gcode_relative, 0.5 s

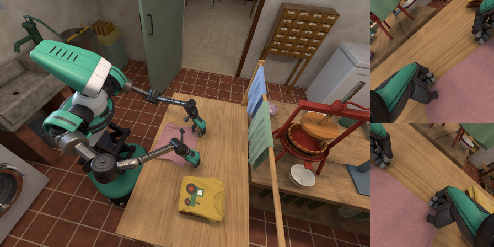R 669 -82 816, -13 9 -99, 98 14 -12, 22, tips 15 28 124, 21 65 125, 4 64 124, -12 66 122, -28 68 109. L 668 117 817, -16 -8 -98, -98 14 15, 22, tips 15 -28 124, 21 -65 125, 4 -65 124, -12 -66 122, -28 -69 109. Base. Camera 703 -578 1732, -11 64 -76, 97 22 5

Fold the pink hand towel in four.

T1 G91 G1 X-6.7 Y-1.4 Z-0.1 A0.0 B0.0 C0.0 S8.5
T1 M100 (thumb) 0.0 4.9 0.0
T1 M100 (index) 0.0 -9.1 0.1
T1 M100 (middle) 0.1 -8.2 -0.4
T1 M100 (ring) 0.0 -8.3 0.0
T1 M100 (little) -0.2 -8.4 0.0
T2 G91 G1 X-7.0 Y-0.1 Z-1.0 A0.0 B0.0 C0.0 S5.2
T2 M100 (thumb) 0.1 -6.9 0.0
T2 M100 (index) 0.0 8.8 0.3
T2 M100 (middle) 0.1 8.9 0.0
T2 M100 (ring) 0.0 9.8 0.1
T2 M100 (little) -0.2 8.4 0.0
